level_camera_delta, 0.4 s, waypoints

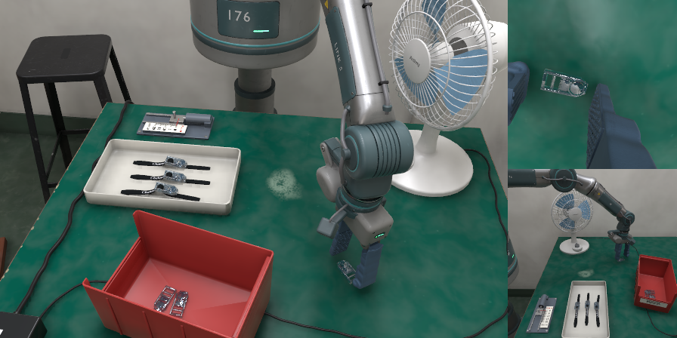R 153 668 534, -6 99 10, -45 -12 88, 58. Camera 1451, 0 67 74, 100 0 0

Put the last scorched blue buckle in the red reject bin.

R500520499500500500500
